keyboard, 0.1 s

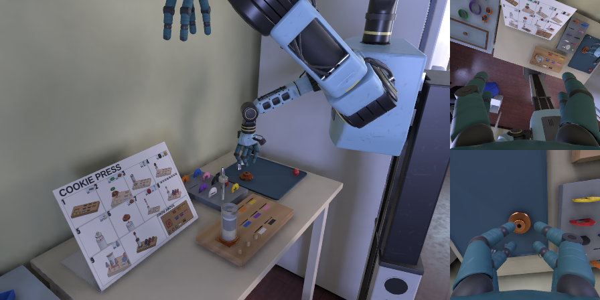R 109 647 1328, 0 100 -1, -70 0 -72, 28, tips 19 -22 131, 19 22 131, -19 22 131, -19 -22 131. L -77 75 795, 0 100 0, 32 0 95, 112, tips 19 66 131, 19 -66 131, -19 -66 131, -19 66 131. Base. Camera 745, 1 41 91, 100 -2 0

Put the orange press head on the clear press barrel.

R> f6 w3 x1
